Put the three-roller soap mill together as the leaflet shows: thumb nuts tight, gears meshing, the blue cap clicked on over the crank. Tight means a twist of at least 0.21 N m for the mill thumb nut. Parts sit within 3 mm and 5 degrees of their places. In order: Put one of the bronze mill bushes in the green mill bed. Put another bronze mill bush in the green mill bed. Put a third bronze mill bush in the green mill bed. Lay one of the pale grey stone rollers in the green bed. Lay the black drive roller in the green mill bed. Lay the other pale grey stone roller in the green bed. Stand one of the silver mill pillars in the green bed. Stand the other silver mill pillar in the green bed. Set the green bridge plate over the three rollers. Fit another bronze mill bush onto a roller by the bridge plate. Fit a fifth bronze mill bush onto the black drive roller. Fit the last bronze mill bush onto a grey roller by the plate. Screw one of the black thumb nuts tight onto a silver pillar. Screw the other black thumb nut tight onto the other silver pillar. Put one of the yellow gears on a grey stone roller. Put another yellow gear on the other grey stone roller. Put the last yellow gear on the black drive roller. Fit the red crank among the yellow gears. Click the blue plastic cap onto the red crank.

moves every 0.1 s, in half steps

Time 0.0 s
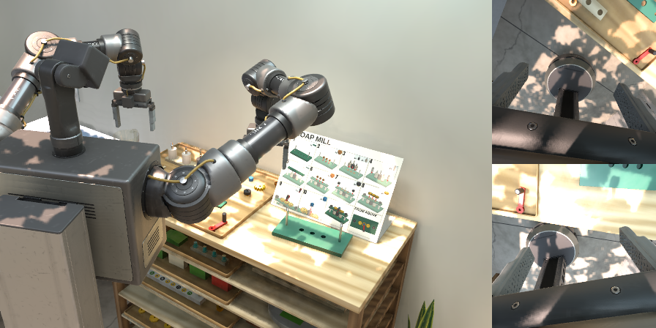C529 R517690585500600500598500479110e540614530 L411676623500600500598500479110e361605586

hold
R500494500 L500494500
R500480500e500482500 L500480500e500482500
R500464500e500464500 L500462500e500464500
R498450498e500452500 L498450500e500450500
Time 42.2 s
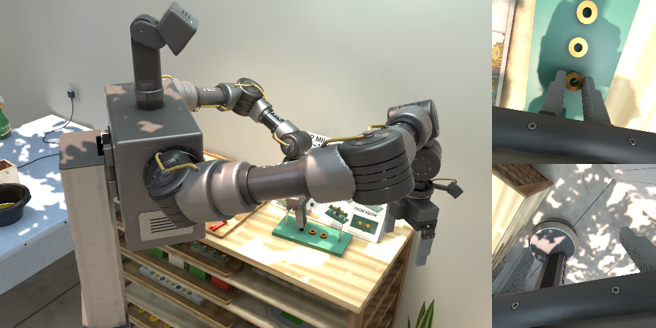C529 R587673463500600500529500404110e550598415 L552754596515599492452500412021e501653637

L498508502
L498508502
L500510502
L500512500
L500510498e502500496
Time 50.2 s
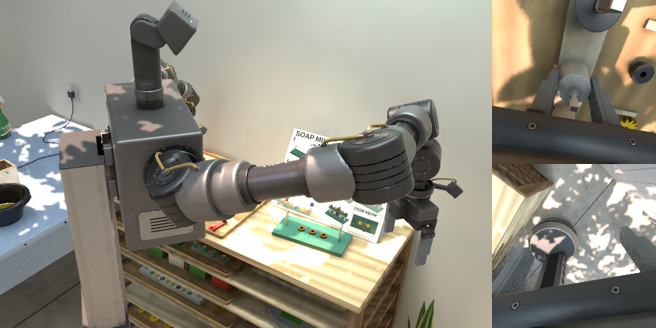C529 R587673463500600500529500404110e550598415 L440753718500600500443500418037e423646669

L500486502
L500470502
L500448500
L502430498
L513410487
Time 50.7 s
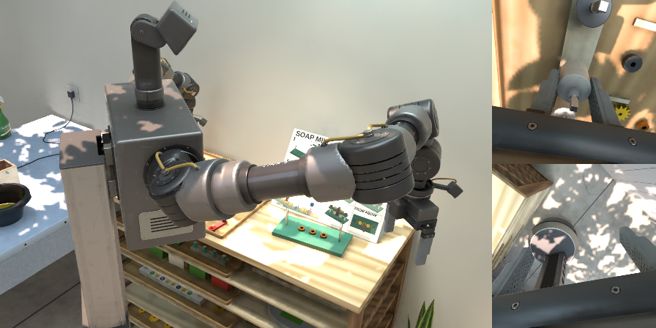C529 R587673463500600500529500404110e550598415 L441742718500600501443501418037e418641669

L526404473498498500500
L545412454
L558428437498498500500
L568444428
L572458424500498500500
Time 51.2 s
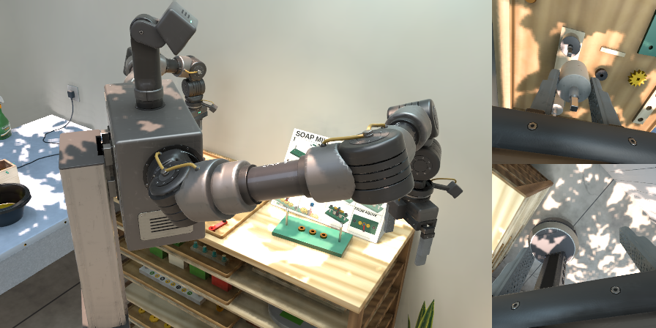C529 R587673463500600500529500404110e550598415 L454723704500600501444501417037e409635668

L576470422
L578478422498498500500
L581484420
L583488418498498500500
L583490417
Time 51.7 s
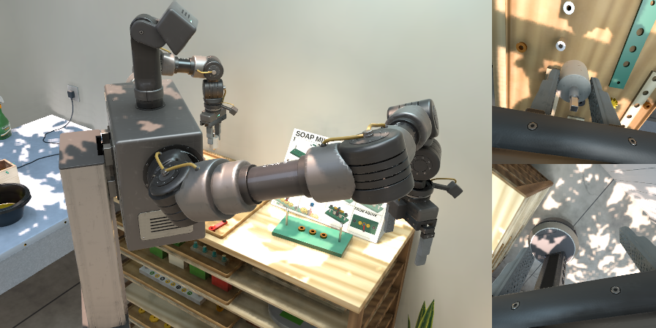C529 R587673463500600500529500404110e550598415 L474718684500600501446501416037e416635669

Re500500500 L581492418e566494508
L583498417498498500500e574492506
L583500418e578496502
Re500502500 L579502416e586490499
L579500414500498500500e590476495
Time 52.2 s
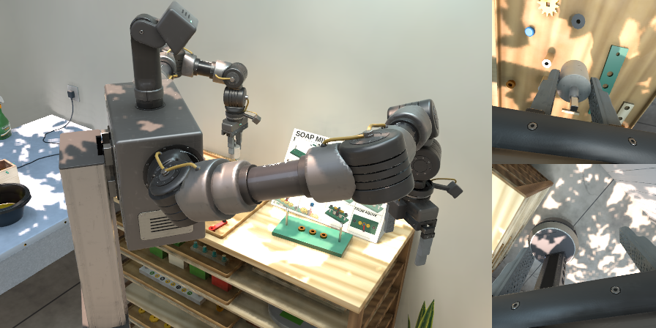C529 R587673463500600500529500404110e550598415 L495718663500600500447500415037e435633670

Re500500500 L577500416e597468489
L577500416e599476484
L579502418e597488479
L583506418500498500500e604496472
L581512420e602502468
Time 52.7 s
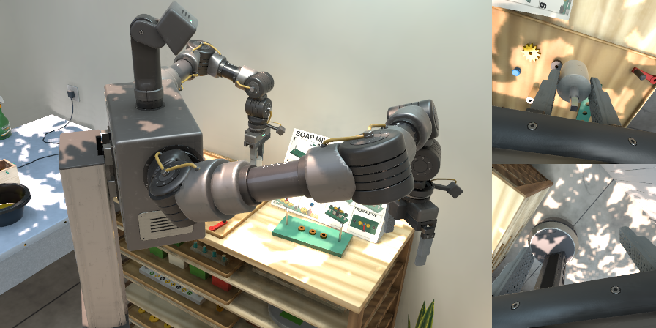C529 R587673463500600500529500404110e550598415 L515720642500600501448500415037e461629666

L581514418e603506458
L581514418498498498500e597510451
L579514418e591510449
L579512420
L577514420500500500500
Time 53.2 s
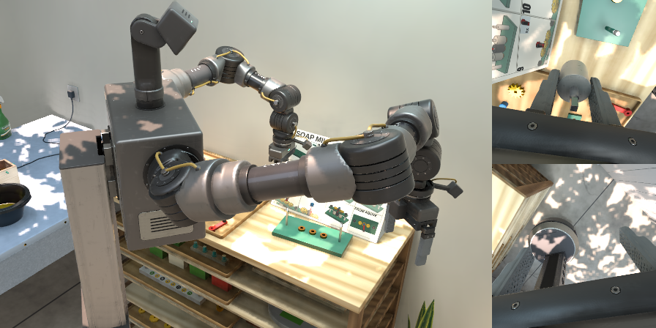C529 R587673463500600500529500404110e550598415 L535724622500600500449500414037e486631653

L576516422500498500500
L574518424
L576520424
L578520422500498498500e573516416
L577524418e569516408
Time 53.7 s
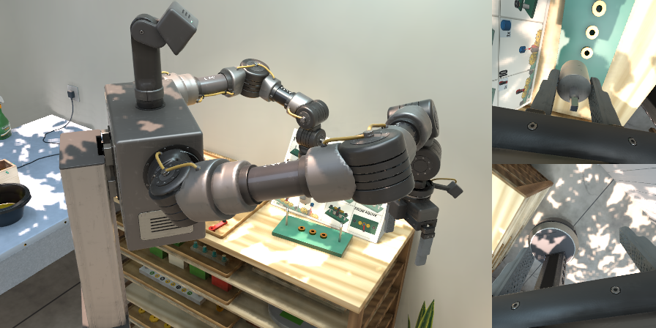C529 R587673463500600500529500404110e550598415 L555729601500600500450499413037e506636633

L572526422
L564532431500498500500
L553540443
L532548466500498498500
L513548489
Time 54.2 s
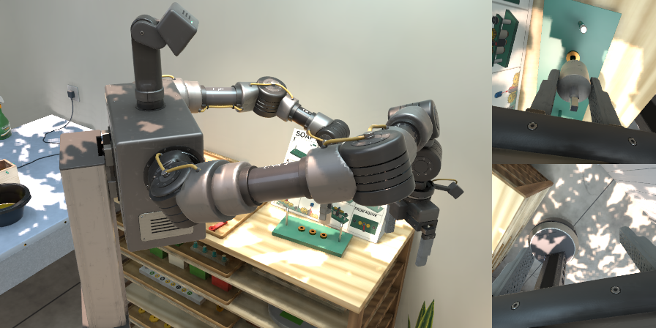C529 R587674463500600500529500404110e550598415 L569739587500600500452500412037e519643612

L500536502
L498520502
hold
L500500500
hold
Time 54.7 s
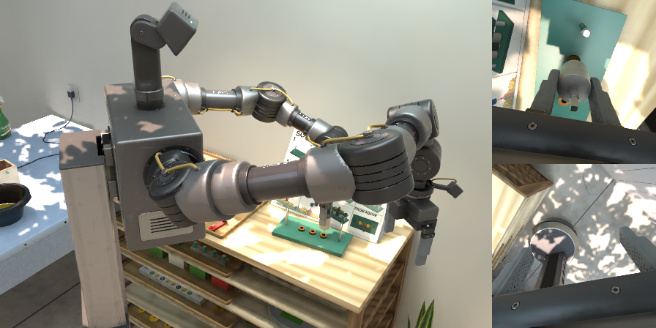C529 R587673463500600500529500404110e550598416 L569743587500600500452500412037e519647610

hold
hold
hold
L500500500
L500504500
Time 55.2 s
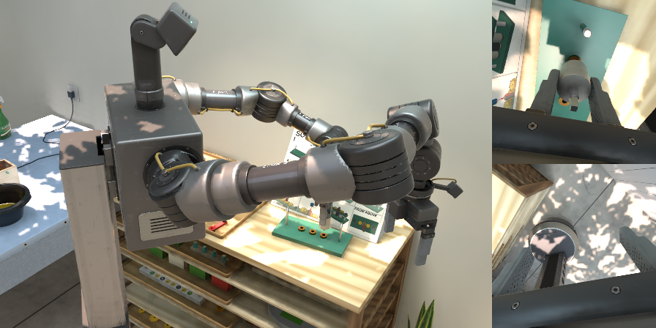C529 R587673463500600500529500404110e550598415 L569743587500600500452500412037e519647610

L500508498
L500510500
L500510500
L500510502
L500510500
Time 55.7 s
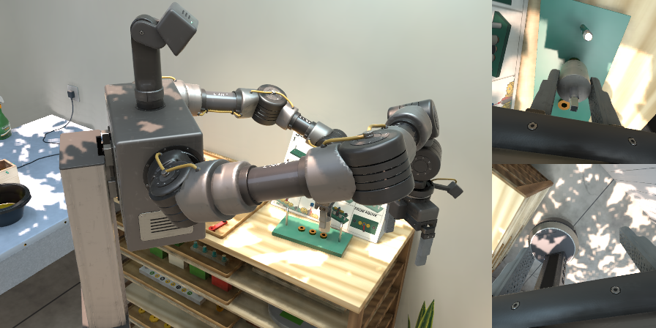C529 R587673463500600500529500404110e550598415 L569746587500600500452500412037e519649609

L498510500
L498510500
hold
L498502500
L498502500
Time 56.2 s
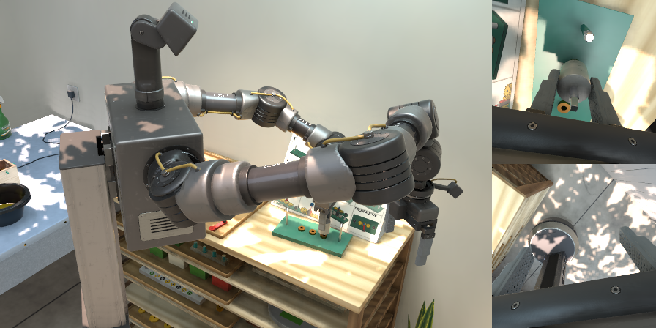C529 R587673463500600500529500404110e550598415 L569748587500600500452500412037e519650609

hold
L500502500
hold
L500504500
L500506500
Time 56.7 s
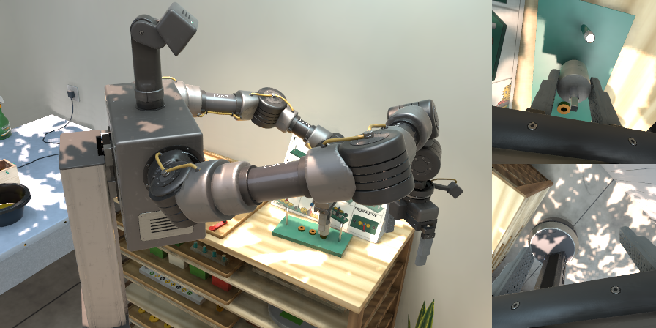C529 R587673463500600500529500404110e550598415 L569750588500600500452500412037e519651608

L500508500
L500508498
L500508498
L500506500
hold
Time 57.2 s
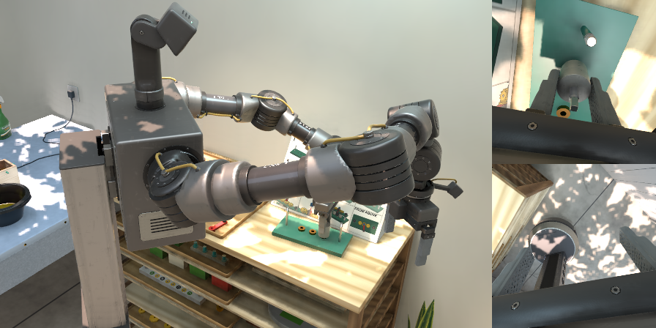C529 R587673463500600500529500404110e550598415 L569752587500600500452500412037e519653607

hold
L500500502
hold
L500502502
L498502502502500500514
L498502502502500500512
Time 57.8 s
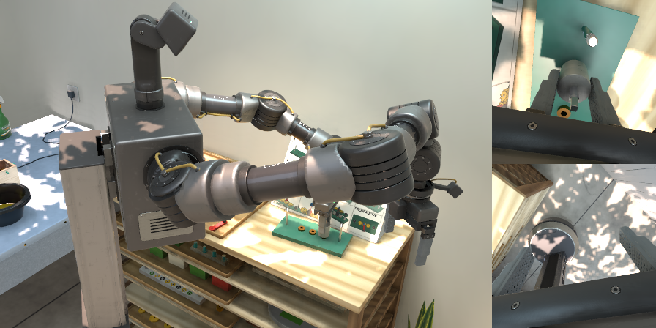C529 R587673463500600500529500404110e550598415 L569752588500600500452500412039e519653607

hold
hold
L500498500
L500482500
L500464500
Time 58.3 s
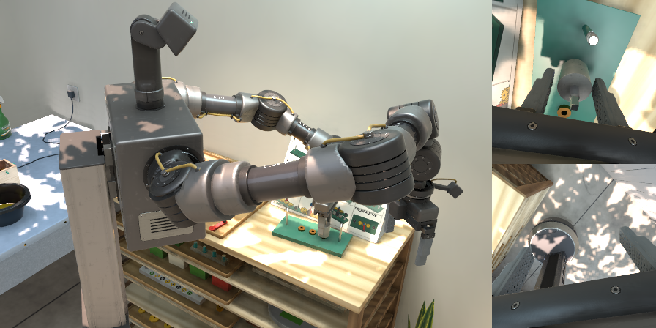C529 R587673463500600500529500404110e550598415 L569751588500600500452500412049e519652608

L500442500e501456518
L492430504500500500504e498446528
L472432527500504500500
L449448553498508502500
L434466574498510502500
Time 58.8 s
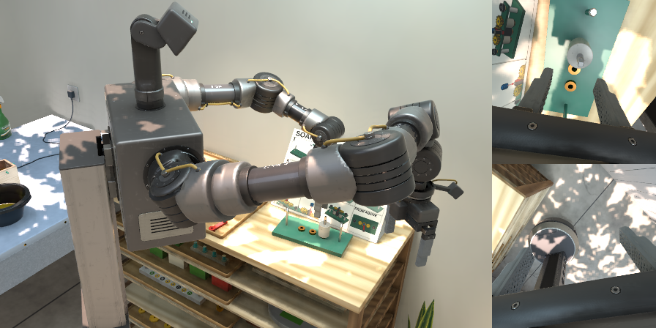C529 R587674462500600500529500404110e550598415 L564736593500600501449501414053e515641619

L425482580500508500500
L421490584500508500500
L421494580500506502500e429482584
L421494582500506502504
L423496582500506502500
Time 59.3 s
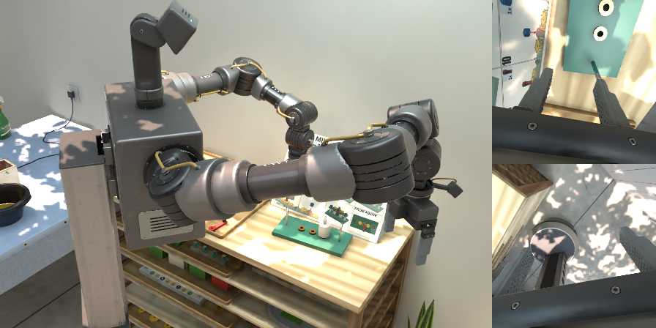C529 R587673463500600500529500404110e550597415 L544732614500600500444500417053e498636643

L423498584500506500500
L423502582500506500500
L421504582500506500497
Re500500502 L423504582500506502500e417492549
L425502582500506502500e415488543
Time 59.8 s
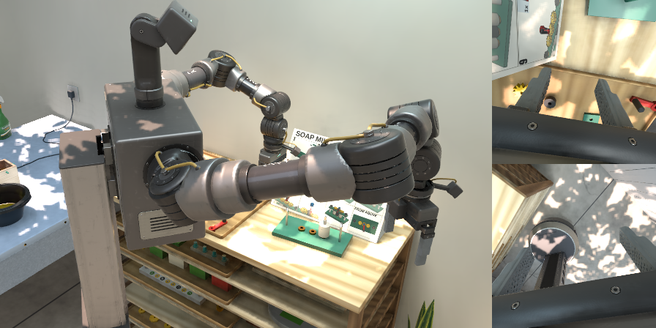C529 R587673463500600500529500404110e550598415 L525733635500600500439500421056e477635659

L425502580500506500500
L423500580500506500500
L419502582500506500500
L423502584500506500500
L423504582500506500500
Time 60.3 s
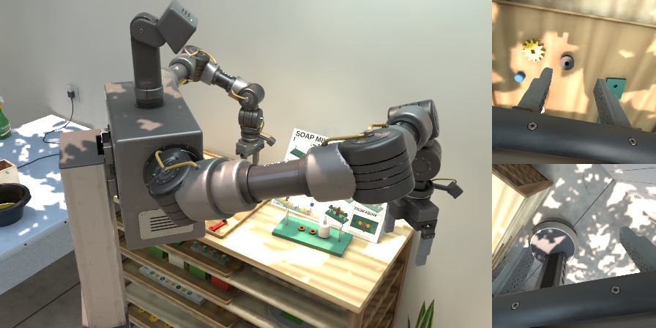C529 R587673463500600500529500404110e550597415 L505733656500600500435500424054e453634668

L425504580500506500500
L423506580500506500500
L422506578502506502500
L418506578502506502500
L420508578500506500500
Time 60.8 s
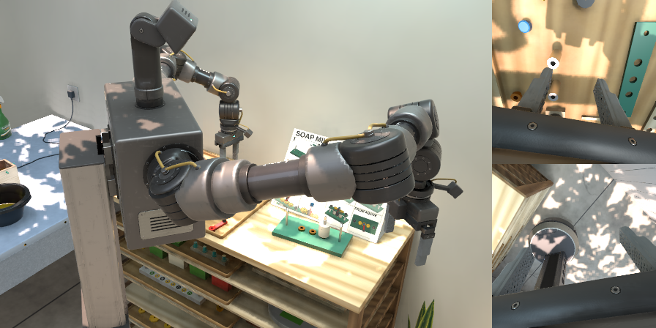C529 R587673463500600500529500404110e550597415 L485735676500600500431500428054e433635670

L421512580500506500500
L423512582502506500500
L423512582502506500500
L428514578500506500500
L432516572500506500500
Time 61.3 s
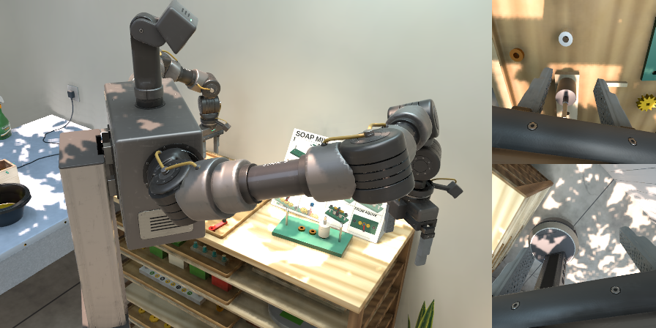C529 R587673463500600500529500404110e550597415 L465738697500600500427500432054e421636670

L445518559502508500500
L459520544502508500500
L479520523
L494518508
L502510500
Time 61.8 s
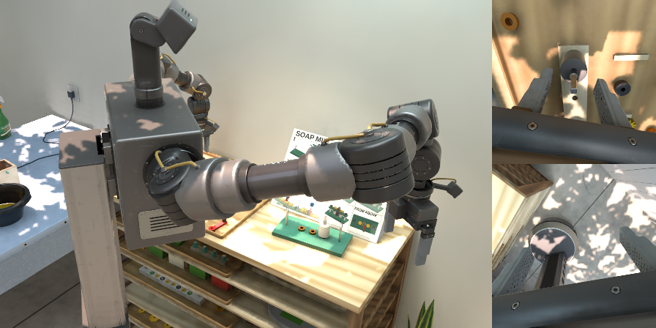C529 R587673463500600500529500404110e550597415 L456743707500600500424500435054e421638670

L502504498
hold
hold
hold
L500508500
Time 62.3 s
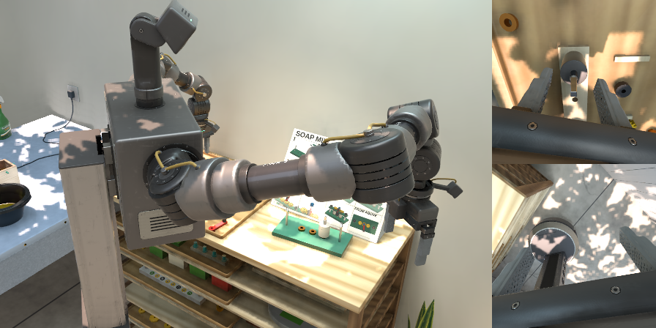C529 R587673463500600500529500404110e550597415 L456744707500600500424500435054e421638670

L502518498
L502526498
L502530500
L502528502
L502526500
